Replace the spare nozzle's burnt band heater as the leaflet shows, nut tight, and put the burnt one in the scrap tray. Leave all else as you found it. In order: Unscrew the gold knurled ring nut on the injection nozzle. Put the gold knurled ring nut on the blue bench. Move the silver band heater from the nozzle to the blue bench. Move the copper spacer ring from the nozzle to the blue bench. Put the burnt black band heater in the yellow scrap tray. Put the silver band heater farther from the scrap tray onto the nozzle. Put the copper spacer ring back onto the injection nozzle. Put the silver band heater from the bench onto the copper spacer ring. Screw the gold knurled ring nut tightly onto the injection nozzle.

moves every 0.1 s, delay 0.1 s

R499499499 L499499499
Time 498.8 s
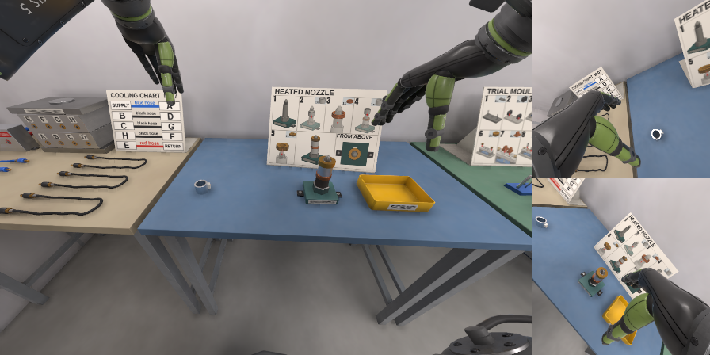C537 R564531329500600501475499597096t515488623i521606624m504606625r487607622l472604602e620517259 L449522359500600500525500403096t515512623i521394624m504394625r487393622l472396602e419514281 E485537

hold
Li501500500r500511501l500502501
Li502500500m501500500r500542494l502524507
Li502500500m502500500r502563467l506554496
Lr503549448l507560468
Lr502521458l505536455
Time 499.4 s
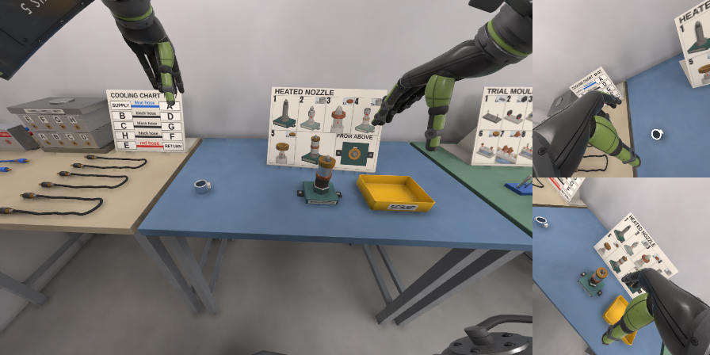C537 R564531329500600501475499597096t515488623i521606624m504606625r487607622l472604602e620517259 L449522359500600500525500403096t515512623i523395624m505394625r489451601l476440605e419514281 E485537

Ll501510466
hold
Lr500500498l500498495
Lr500500498l500499497
Ri501500500r500489501l500498501 Lr500500498l501500498
Ri502500500m501500500r500458494l502476507 Lr500500498
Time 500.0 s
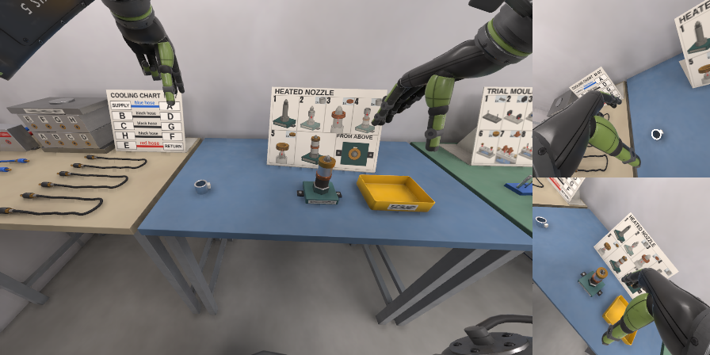C537 R564531329500600501475499597096t515488623i521606624m504606625r487607622l472604602e620517259 L449522359500600500525500403096t515512623i523394624m506394625r490461569l478461561e419514281 E485537

Rm502500500r502437467l506446496
Rr503451448l507440468
Ri501500500r502479458l505464455 Lr500499499
Rl501490466
Rl500501485
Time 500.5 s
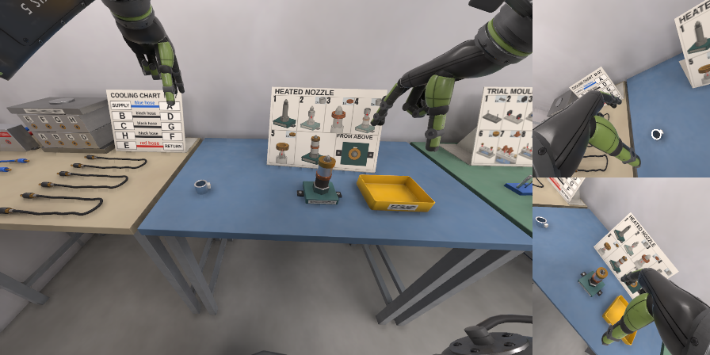C537 R564531329500600501475499597096t515488623i523605624m506606625r490539574l479538576e620517259 L449522359500600500525500403096t515512623i523394624m506394625r490460567l479461560e419514281 E485537

Rr500500498
Rr500500498l500501497 B501499497
Rr500500498 B504498488
Rr500500498 B509496476
B513493464
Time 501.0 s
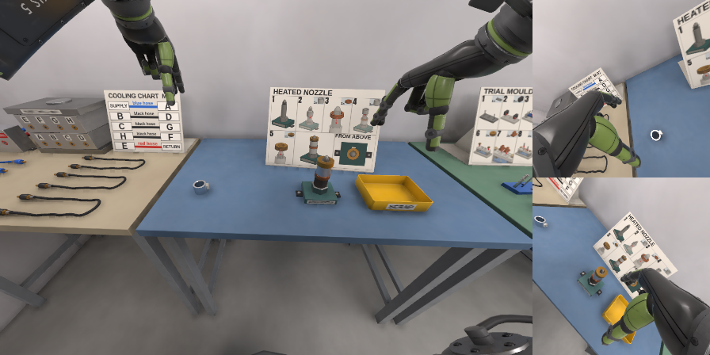C537 R564531329500600501475499597096t515488623i524605624m506606625r490539568l478539560e621517260 L449522359500600500525500403096t515512623i523394624m506394625r490460566l479461560e419514281 E485537

Rr500501499l501500500 B517490453
Rr500501499 B520488444
B523487436
B525486430
B526485426
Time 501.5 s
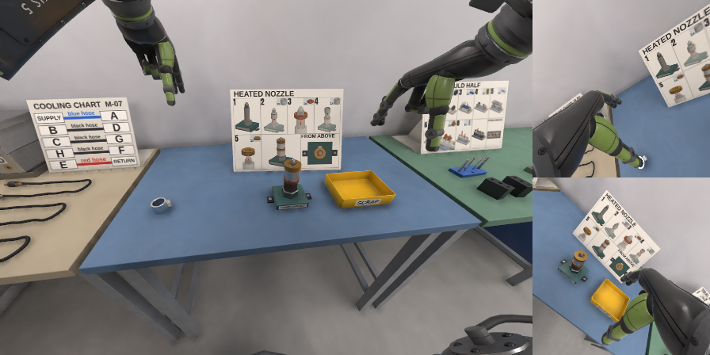C537 R564531329500600501475499597096t515488623i524605624m506606625r490540567l479539559e621517259 L449522359500600500525500403096t515512623i523394624m506394625r490460566l479461560e419514281 E485537

B527484423
B527484422
B526484424
B525485428
B523486434
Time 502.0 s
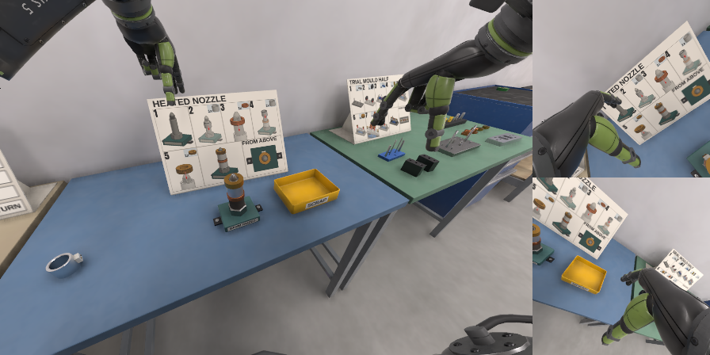C537 R564531329500600501475500597096t515488623i524605624m506606625r490540567l479539559e621517259 L449522359500600500525500403096t515512623i523394624m506394625r490460566l479461560e419513280 E485537

B521488441
B518490449
B514492459
B510494471
B506497483
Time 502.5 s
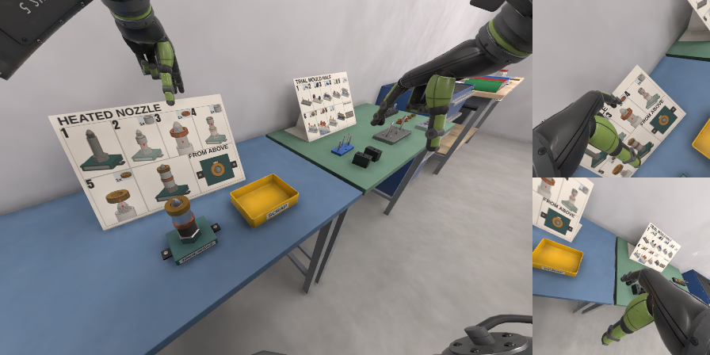C537 R564531329500600501475499597096t515488623i524605624m506606625r490540567l479539559e620517259 L449522359500600500525500403096t515512623i523394624m506394625r490460566l479461560e419513280 E485537

hold
hold
hold
hold
hold
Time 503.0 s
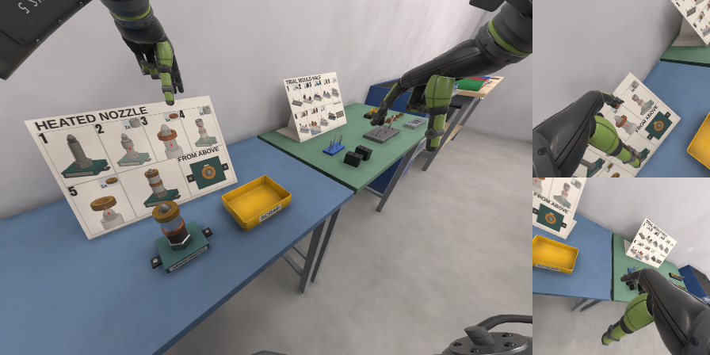C537 R564531329500600501475499597096t515488623i524605624m506606625r490540567l479539559e621517259 L449522359500600500525500403096t515512623i523394624m506394625r490460566l479461560e419514281 E485537

E504501
E523504
R498498498 L498498498 E554508
E587513
E608517
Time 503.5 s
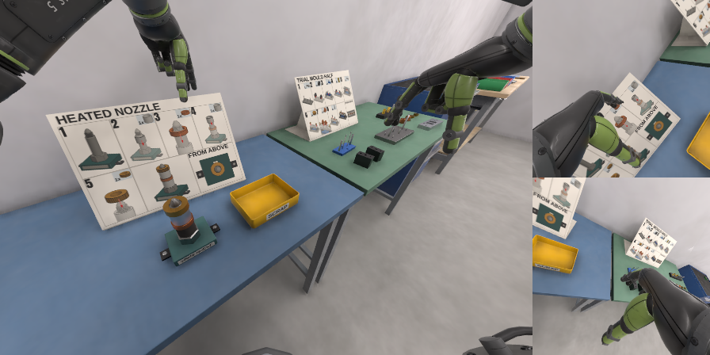C538 R572531324500600501483499599096t515488623i524605624m506606625r490540567l479539559e622517249 L460522363500600500517500401096t515512623i523394624m506394625r490460566l479461560e424513288 E490538

E610517
E593515
E560510
hold
hold
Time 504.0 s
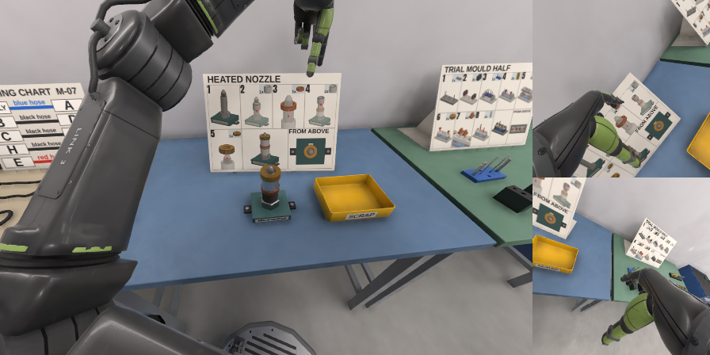C543 R610529277500600500534499594096t515488623i524605624m506606625r490540567l479539559e617515187 L532520367500600500466500406096t515512623i523394624m506394625r490460566l479461560e463511319 E520543

hold
hold
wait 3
R499499499
R500501498500499501500
R501503496500499503500
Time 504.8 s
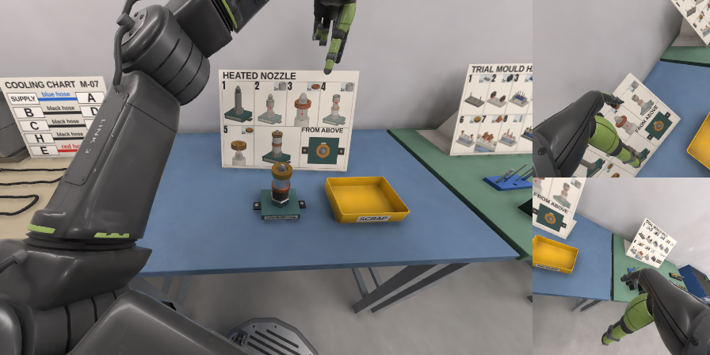C543 R612529272500600500538499593096t515488623i524605624m506606625r490540567l479539559e615515182 L538520365500600500462500407096t515512623i523394624m506394625r490460566l479461560e467511320 E522543

R501504494499499504500e502507495
R502506493499497505500e501508493
R502508492500496507500e503512493
R501510491500495509500e505517493
R501512491500494510500e506519494
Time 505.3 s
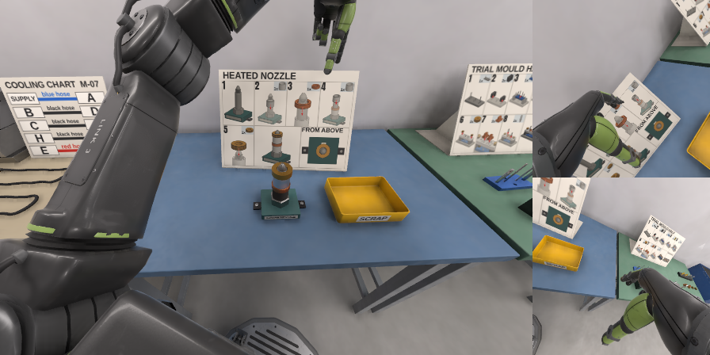C543 R613533269491600500534503594096t515488623i524605624m506606625r490540567l479539559e617520180 L538520365500600500462500407096t515512623i523394624m506394625r490460566l479461560e467511320 E522543

R500514491500492511500e506521494
R497515492500490513500e508524497
R494515494501489514500e509525501
R492515497502487514500e509526502
R490515499503485514500e509527504
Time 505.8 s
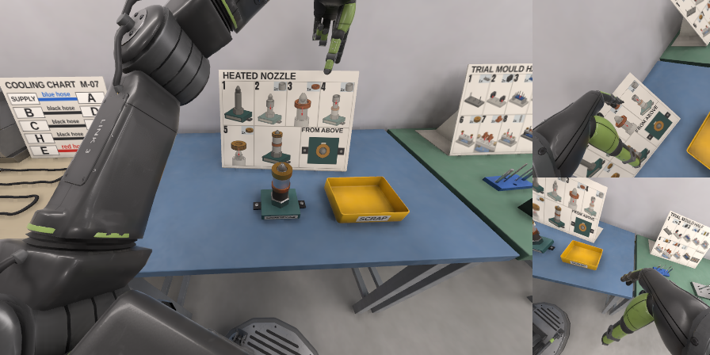C543 R612541265469595497517508598096t515488623i524605624m506606625r490540567l479539559e621532178 L538520365500600500462500407096t515512623i523394624m506394625r490460566l479461560e467511320 E522543

R487514501504483515500e510528508
R483512503505480516500e511528513
R480510505506479515500e511525517
R478508507507478514500
R476504509507477514500e510522525
